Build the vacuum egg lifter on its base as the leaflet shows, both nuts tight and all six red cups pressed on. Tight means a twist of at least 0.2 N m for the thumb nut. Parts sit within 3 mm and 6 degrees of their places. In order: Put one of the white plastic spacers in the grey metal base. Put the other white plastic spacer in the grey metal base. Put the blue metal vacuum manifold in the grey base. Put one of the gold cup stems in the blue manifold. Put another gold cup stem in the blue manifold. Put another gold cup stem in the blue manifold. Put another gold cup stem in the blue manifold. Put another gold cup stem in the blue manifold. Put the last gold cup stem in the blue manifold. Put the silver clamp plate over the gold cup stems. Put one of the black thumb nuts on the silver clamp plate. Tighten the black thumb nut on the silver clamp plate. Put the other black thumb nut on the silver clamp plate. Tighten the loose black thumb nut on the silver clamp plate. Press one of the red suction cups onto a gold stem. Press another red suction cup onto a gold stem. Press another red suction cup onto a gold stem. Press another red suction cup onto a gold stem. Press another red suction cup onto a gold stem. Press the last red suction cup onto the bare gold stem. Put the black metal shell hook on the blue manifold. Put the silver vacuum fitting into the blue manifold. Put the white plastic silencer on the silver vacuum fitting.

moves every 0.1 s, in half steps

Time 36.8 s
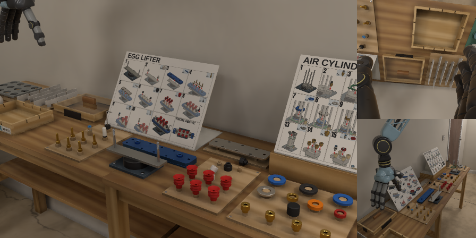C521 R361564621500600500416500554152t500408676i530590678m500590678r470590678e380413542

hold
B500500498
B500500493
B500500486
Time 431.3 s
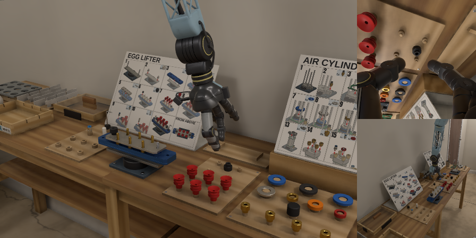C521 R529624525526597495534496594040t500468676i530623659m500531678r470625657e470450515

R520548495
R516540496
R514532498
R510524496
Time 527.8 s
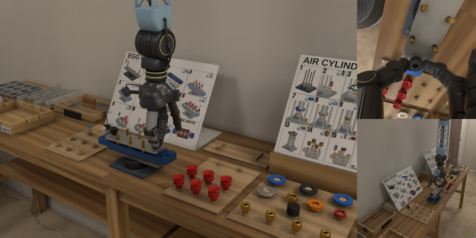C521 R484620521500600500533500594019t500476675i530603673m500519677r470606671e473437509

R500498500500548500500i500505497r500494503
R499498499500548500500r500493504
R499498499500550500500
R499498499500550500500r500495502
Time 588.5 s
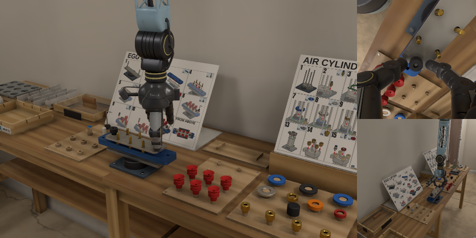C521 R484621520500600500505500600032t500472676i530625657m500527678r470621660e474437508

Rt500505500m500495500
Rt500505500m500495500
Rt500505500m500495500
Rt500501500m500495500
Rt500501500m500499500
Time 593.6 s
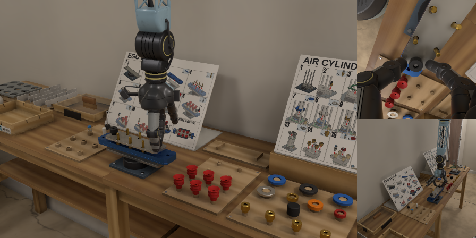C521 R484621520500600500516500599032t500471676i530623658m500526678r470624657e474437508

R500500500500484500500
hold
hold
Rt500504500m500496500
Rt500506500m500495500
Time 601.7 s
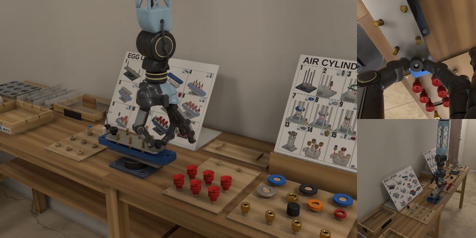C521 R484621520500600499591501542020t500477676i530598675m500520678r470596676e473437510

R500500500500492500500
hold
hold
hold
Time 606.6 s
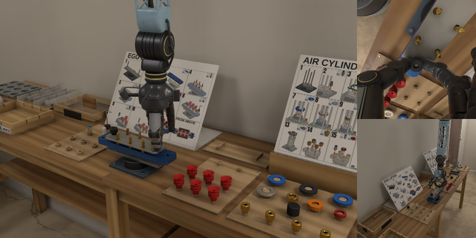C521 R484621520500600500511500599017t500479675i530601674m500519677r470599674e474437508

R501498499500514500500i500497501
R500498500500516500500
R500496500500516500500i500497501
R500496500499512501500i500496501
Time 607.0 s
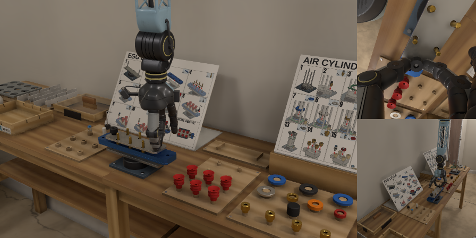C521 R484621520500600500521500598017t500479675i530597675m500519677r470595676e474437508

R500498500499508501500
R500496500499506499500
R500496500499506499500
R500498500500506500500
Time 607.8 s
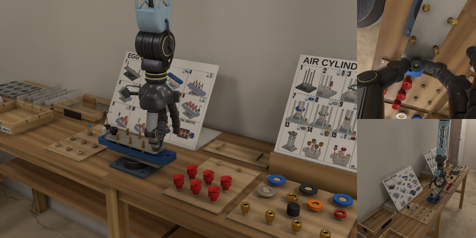C521 R484621520500600500528500596017t500479675i530594676m500519677r470595676e474437508

R500498500500506500500
R500496500500506500500
R500498500500506500500
R500498500500510500500
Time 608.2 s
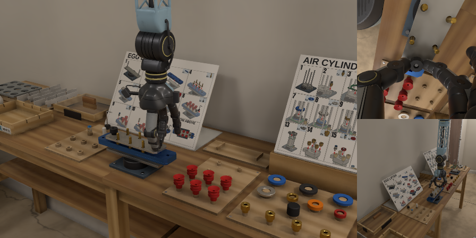C521 R484621520500600500531500595017t500479675i530594676m500519677r470595676e474437508

R501496501500512500500
R501496501499514499500
R500496500499516499500
R500496500500516500500
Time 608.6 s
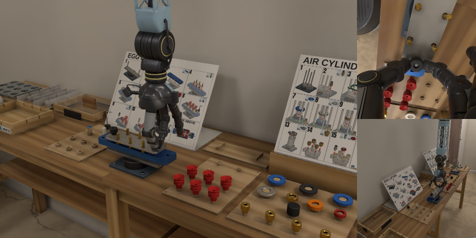C521 R484621520501600499540500591017t500479675i530594676m500519677r470595676e473437509

R501496501500516500500
R501496501500516500500
R501498501500516500500
R501498501500514500500
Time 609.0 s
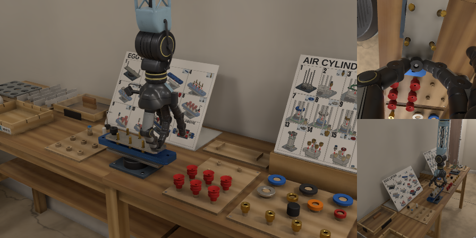C521 R484621520500600500549500587017t500479675i530594676m500519677r470595676e474438509

R500496500500510500500
R500498500500508500500
hold
R500496500499506501500
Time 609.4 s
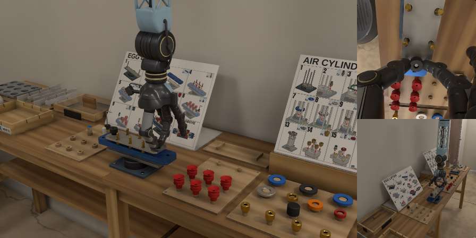C521 R484621520500600500553500585017t500479675i530594676m500519677r470595676e474437509

R500498500499508501500
R500498500500508500500
R500496500500506500500
R500498500500506500500
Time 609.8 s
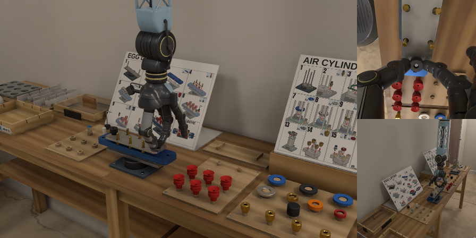C521 R484621520500600500556500583017t500479675i530594676m500519677r470595676e474437508

R500498500500506500500
R500498500500506500500
R500498500499508499500
R500498500499510499500
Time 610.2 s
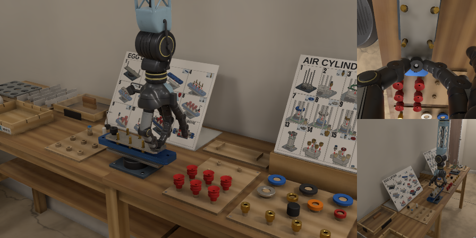C521 R484621520500600499559500581017t500479675i530594676m500519677r470595676e473437509

R500496500500512500500
R500496500500514500500
R500498500500516500500
R500496500499518501500
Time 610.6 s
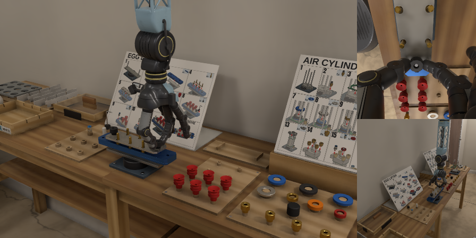C521 R484621520500600500567500575017t500479675i530594676m500519677r470595676e473437509

R500496500499516501500
R500498500500516500500
R500498500500516500500
R500498500500514500500
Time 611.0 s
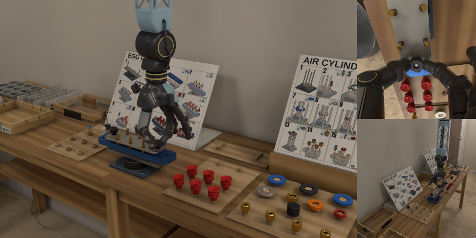C521 R484621520500600500574500568017t500479675i530594676m500519677r470595676e473438509

R500500500500500500500
hold
hold
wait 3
R500500500500506500500
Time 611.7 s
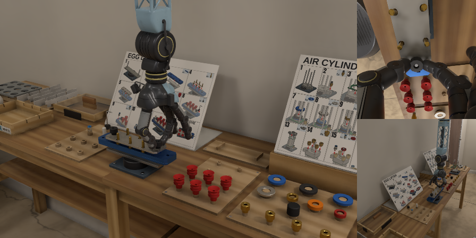C521 R484621520500600500572500569017t500479675i530594676m500519677r470595676e473438509

R500500500500512500500
R500498500500514500500
R500498500500514500500
R500498500500514500500
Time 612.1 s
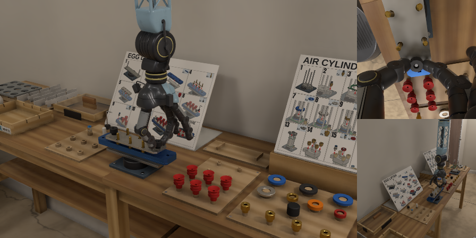C521 R484621520500600500577500564017t500479675i530594676m500519677r470595676e473437509

R500498500499514501500
R500498500499510501500
R500498500500508500500
hold
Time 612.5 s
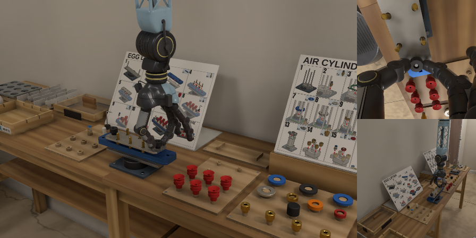C521 R484621520500600500581500558017t500479675i530594676m500519677r470595676e473437509

R500498500500506500500
R500498500500506500500
R500498500500506500500
R500498500500506500500
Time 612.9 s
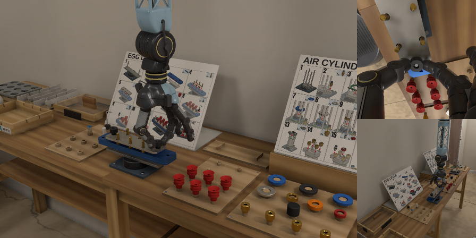C521 R484621520500600500583500556017t500479675i530594676m500519677r470595676e473437509

R500498500499508501500
hold
R500498500500506500500
R500498500500506500500
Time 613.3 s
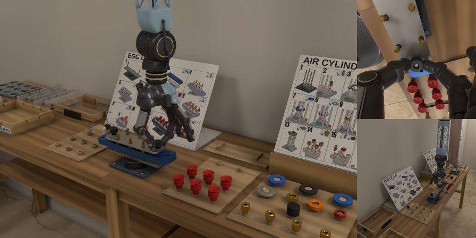C521 R484621520500600500584500554017t500479675i530594676m500519677r470595676e473437509

R500498500500508500500
R500498500500510500500
R500498500500514500500
R500498500500514500500
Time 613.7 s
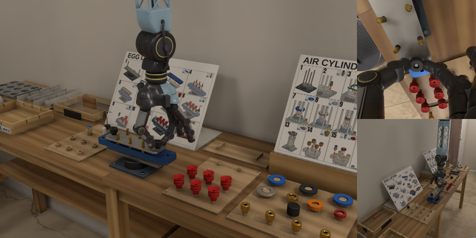C521 R484621520500600500587500549017t500479675i530594676m500519677r470595676e473437509

R500498500500514500500
R500498500499514501500
R500498500499514501500
R500498500500510500500
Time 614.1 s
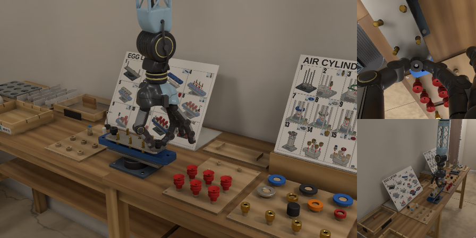C521 R484621520499600500591501542017t500479675i530594676m500519677r470595676e473438509

hold
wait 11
Rt500525488m500462480
Rt500511496m500483494
Rt500499500m500499500
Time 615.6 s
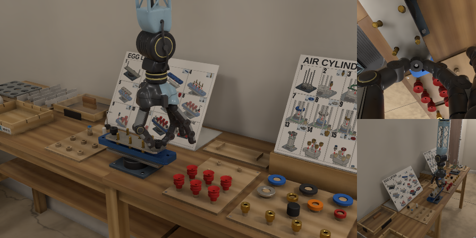C521 R484621520500600500591500541018t500478675i530594676m500519678r470595676e473437509

Rm500501500
hold
R500500500t500500499m500500499
Rt500498500i500502499m500501500r500502499
Rt500495500i500509496m500505500r500508496
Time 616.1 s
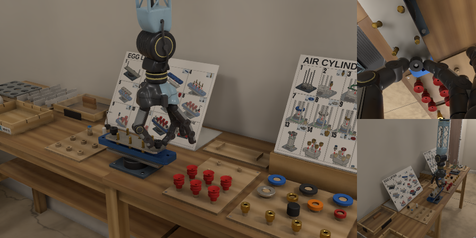C521 R484621520500600500592500540023t500475675i530595676m500522678r470595676e473437509

Rt500494500i500515492m500506500r500518490
Rt500496500i500517490m500504500r500520488
Rt500499500i500515490r500518488
Ri500512492r500511492
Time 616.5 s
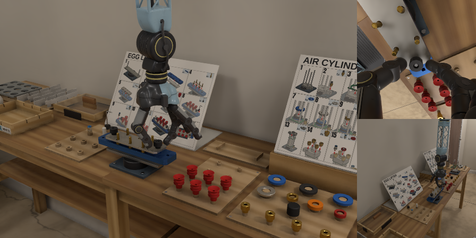C521 R484621520500600500592500539033t500470676i530613666m500527678r470617663e473437509

Ri500509494r500507494
Ri500507495r500504496
Ri500504496
hold
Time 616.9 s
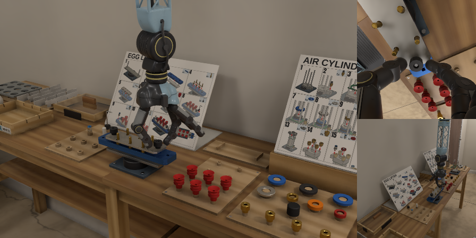C521 R484621520500600500592500539033t500471676i530623658m500527678r470623657e473437509

R500496500i500502498
R500492500r500501500
R500486500
R499482499
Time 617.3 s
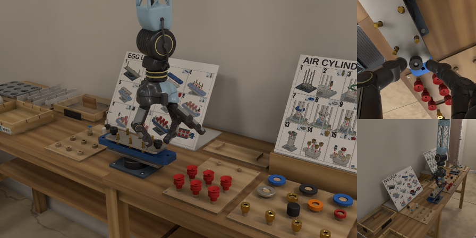C521 R484619520500600500592500539032t500471676i530622659m500527678r470626656e473436509

R500474500
R504470499t500499500m500501500
R513472493i500503497
R525482485499502499500m500501500
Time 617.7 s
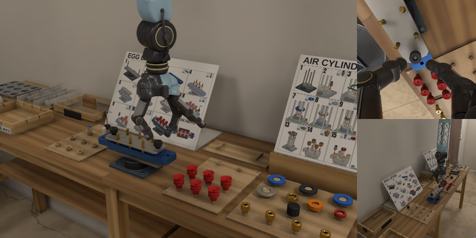C521 R485614520500600500592500539034t500470676i530623659m500527678r470625657e472430507

R539492480500502497500t500499500m500501500
R549500473502502496500t500499500m500501500
R559506467t500498500m500502500
R566508466502502496500t500499500m500501500
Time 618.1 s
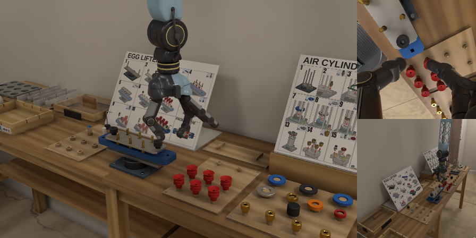C521 R495613514502600500592498538036t500469676i530622659m500528678r470625657e478430502

R563514468502502496500t500498500m500502500
R553522472502502496500
R539538480
R522550488
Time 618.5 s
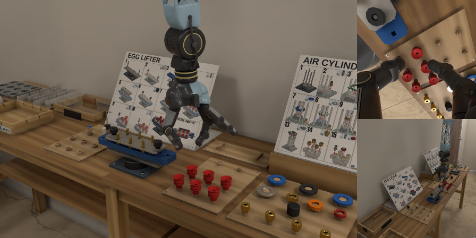C521 R507618509504600501593496537039t500468676i530622659m500530678r470625657e485436496

R512554495501500499500
R504552496
R502546496
R501540499
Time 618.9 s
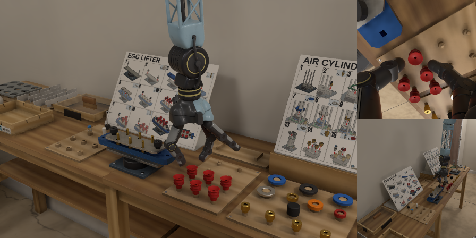C521 R509630507504600502593495537040t500467676i530622659m500530678r470625657e488447496

R500532500
R499526499
R500518500
R499514499
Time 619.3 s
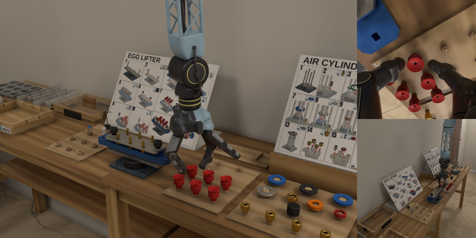C521 R509635507505600502593495537040t500467676i530622659m500530678r470625657e489452496

hold
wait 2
R500500500
hold
hold
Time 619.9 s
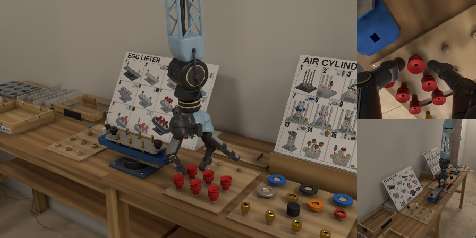C521 R509636507505600502593495537040t500467676i530622659m500530678r470625657e489453496

Rt500502500i500502498m500498500
Rt500503500m500495499r500499501
Rt500501500m500499500r500499500
Rt500501500m500498500
Rt500504499i500501499m500494498r500499501
